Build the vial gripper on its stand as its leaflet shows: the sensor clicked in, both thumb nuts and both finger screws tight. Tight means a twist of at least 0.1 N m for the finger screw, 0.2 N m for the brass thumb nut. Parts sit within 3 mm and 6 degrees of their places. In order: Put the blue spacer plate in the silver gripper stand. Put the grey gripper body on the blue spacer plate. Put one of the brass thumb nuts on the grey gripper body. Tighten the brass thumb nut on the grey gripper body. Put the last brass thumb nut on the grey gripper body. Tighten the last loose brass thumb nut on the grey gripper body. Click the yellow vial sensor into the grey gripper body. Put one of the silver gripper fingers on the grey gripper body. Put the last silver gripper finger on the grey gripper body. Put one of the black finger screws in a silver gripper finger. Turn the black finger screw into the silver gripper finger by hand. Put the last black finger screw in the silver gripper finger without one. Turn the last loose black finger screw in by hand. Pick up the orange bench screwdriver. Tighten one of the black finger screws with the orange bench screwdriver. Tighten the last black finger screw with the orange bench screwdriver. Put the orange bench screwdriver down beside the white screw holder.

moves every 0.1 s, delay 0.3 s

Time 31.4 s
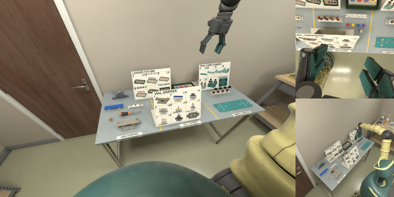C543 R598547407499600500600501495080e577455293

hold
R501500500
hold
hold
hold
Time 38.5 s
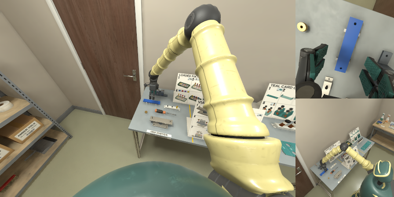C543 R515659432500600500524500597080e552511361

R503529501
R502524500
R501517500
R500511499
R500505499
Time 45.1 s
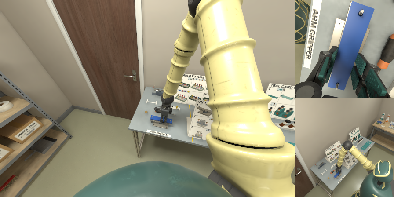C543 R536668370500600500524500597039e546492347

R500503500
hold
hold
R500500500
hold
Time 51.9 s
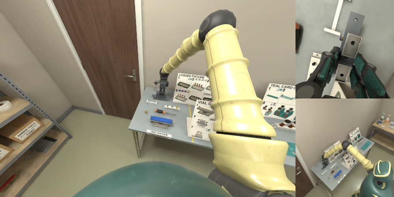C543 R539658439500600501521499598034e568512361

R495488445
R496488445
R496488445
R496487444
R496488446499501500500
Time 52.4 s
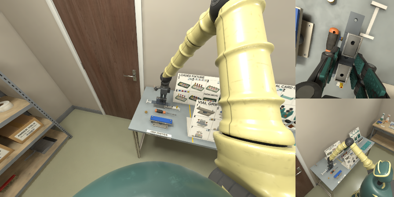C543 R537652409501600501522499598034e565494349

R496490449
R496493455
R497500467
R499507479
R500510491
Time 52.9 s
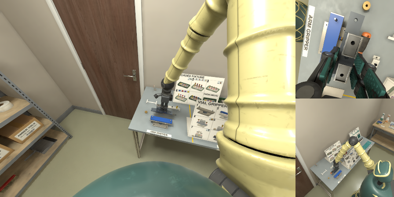C543 R535646380501600501523499597034e558479336

R500509498
R499504500
R499500499
hold
R500499499
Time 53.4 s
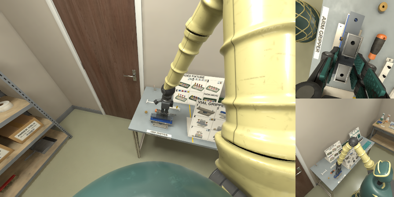C543 R535650370501600500523500597034e553478334

hold
hold
hold
hold
R500499500
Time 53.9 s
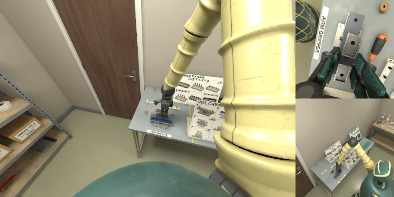C543 R535650370501600500523500597034e553479335

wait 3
R500499499
R499500498500500501500
R499502498
R500503499
R500504500
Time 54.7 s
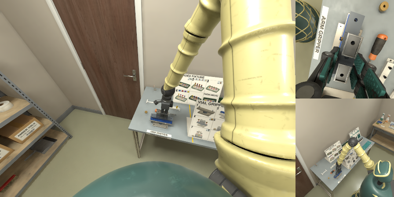C543 R535651370501600500523500597034e553479335

R499504500
R499504499
R500504499
R500504499
R499504499
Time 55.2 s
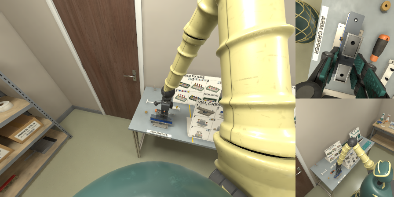C543 R535653370500600500523500597034e553481337

R500504499
R500503500
R500502499
R500501499
R499501499
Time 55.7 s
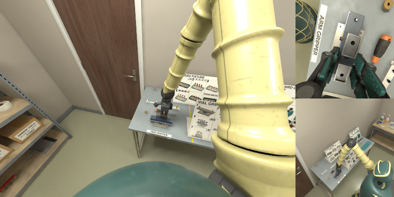C543 R535656369500600500523500597034e551483339

R499501499
R500501499
R500501499500500501500
hold
hold
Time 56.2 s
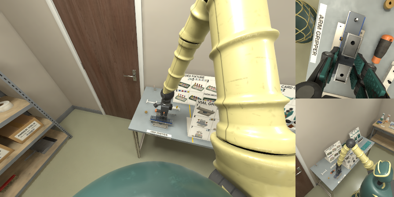C543 R535657370501600500523500597034e550484340

R500498500500500500500
hold
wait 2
R499500499500500500515
R499500499500500500512
hold
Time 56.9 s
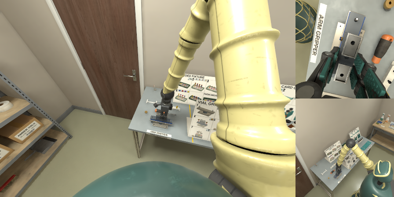C543 R535657370501600500523500597034e550484340

hold
hold
R500493500
R500482500500500501516
R494472504
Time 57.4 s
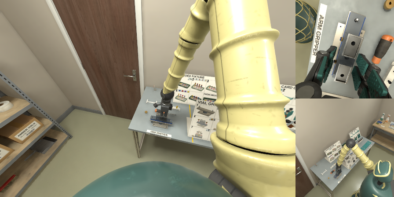C543 R535657370501600500523500597046e550484340

R487467510
R474475520
R461489530
R455500535
R455504536500500500500
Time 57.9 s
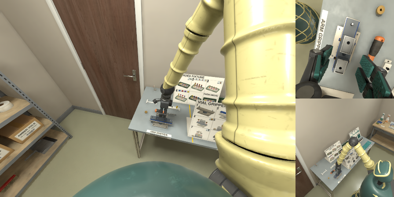C543 R532647372500600500523500597062e554477334

R459513533
R463525529
R468535525
R475539521
R481535515
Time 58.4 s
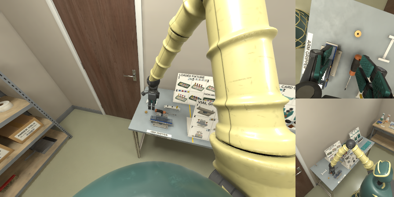C543 R510646389500600500523500597062e544484340

R485527511
R490519508
R493513505
R497507502
R499502501
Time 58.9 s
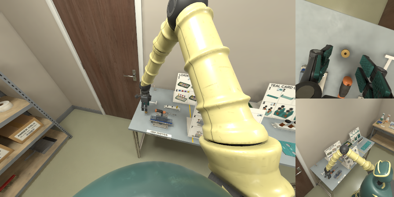C543 R497664399500600499523501597062e532501352

hold
hold
R500510499500500500479
R499520498
R499524498
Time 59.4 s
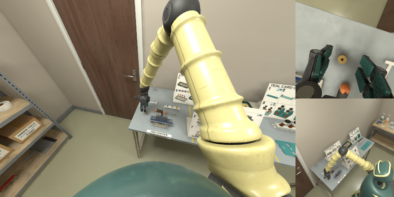C543 R495668401500600500523500597062e530505354

R500522500
R500517499
R500510499
R500504499
hold
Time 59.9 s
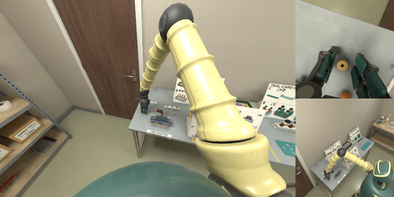C543 R495677400500600500523500597041e528511357

R499500500
R500500500501500500496
R500500500
hold
hold
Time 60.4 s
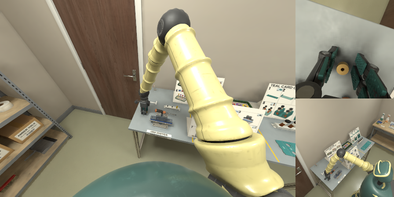C543 R495680400500600500523500597041e527514358

R500500500500500500463
hold
hold
hold
hold
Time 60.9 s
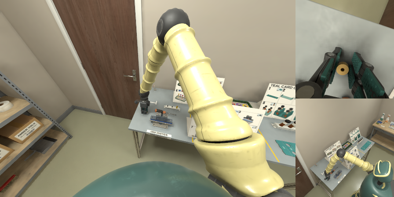C543 R495680400500600501523499597026e526513358

hold
R500489499500497500500
R500478498500493500500
R503467493500488499500
R506460487499483499500
R510456481499478500500
R513459476499476500500
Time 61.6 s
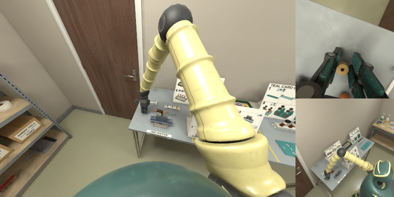C543 R496676400500600501518499598026e528510356

R517470468500477500500
R520482462500479499500
R519492461499481499500
R517499465499483499500
R513509476499488500500
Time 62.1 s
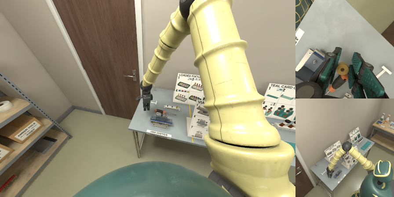C543 R501655389500600501480499598026e541492347

R508515487499494500500
R502514495
R500510498
hold
R500501499
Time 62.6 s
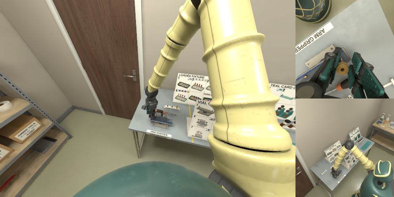C543 R509657374500600500455500589026e544488344

R500500500
hold
hold
hold
R500500500
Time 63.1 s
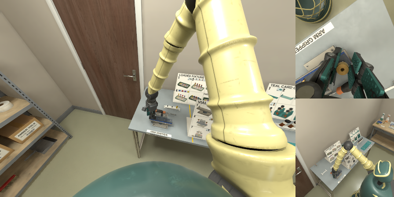C543 R509659373500600500455500589026e543489345

R500502500
R500504500
R499505500
R499505500
R500505500
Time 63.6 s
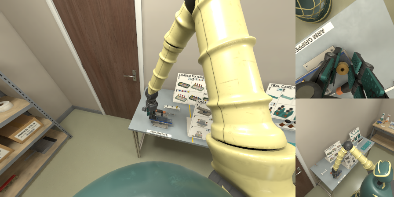C543 R510660373500600500455500589026e543490345

R500504500
R500504500
R500503500
R499502500
R500499500
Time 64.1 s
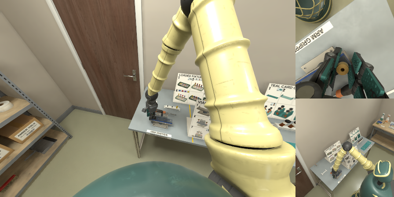C543 R510663373500600500455500589026e541492346

hold
hold
hold
hold
hold
R499500501501511500500
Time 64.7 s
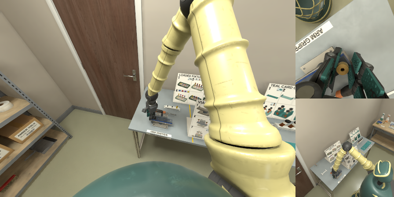C543 R510664373500600500455500589026e540492347

R498500503501522500500
R498500504500531500500
R499500505501535500500
R500500505501534500500
R500500504501529500500
R500500503501516500500
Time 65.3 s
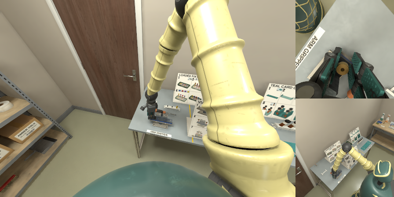C543 R509664374500600500482500598026e537492346

R500500501500505500515
R500500501500501500505
hold
hold
R499500499
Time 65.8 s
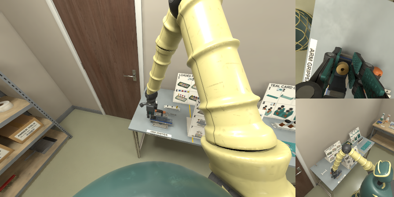C543 R509664376500600500523500597033e532492345

R498501496
R498502493
R506502494
R514501496
R513501501
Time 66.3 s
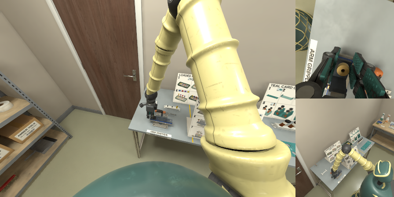C543 R509664376500600500523500597031e531492345

R504500507500500500500
R490500510
R480500508
R481500504
R489499498
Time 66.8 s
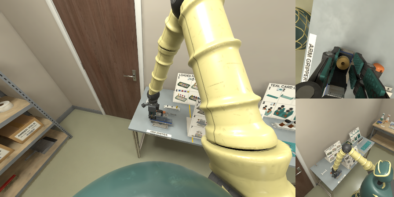C543 R512664376500600500523500597032e533492345

R501499492
R512499490
R517500494
R517500498
R508500504
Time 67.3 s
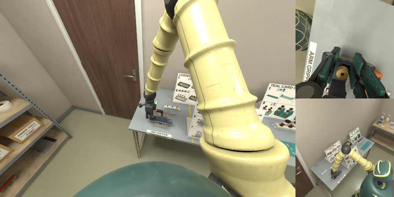C543 R508664375500600501523499597032e529492344

R497500510
R486500509
R480500507
R484500501
R494500495
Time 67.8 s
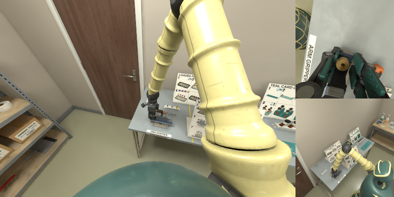C543 R511664376500600500523500597033e533492346

R507499490
R516499491
R518500496
R514500501
R502500507
